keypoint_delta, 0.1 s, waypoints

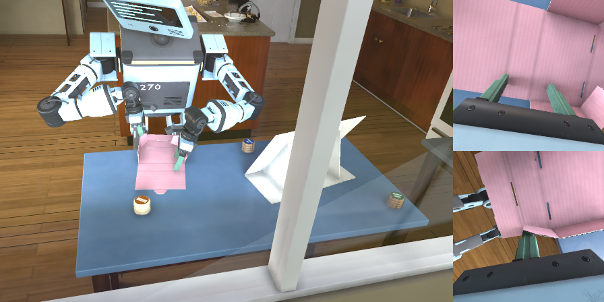R -297 850 1434, 20 98 1, 10 -1 -99, 0. L -132 866 1280, -35 94 -3, -9 0 100, 80. Base. Camera 882, 4 53 85, 100 -8 0

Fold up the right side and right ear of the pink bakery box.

R532499495486502504486502496 L499508500500499506500500497 B500500500
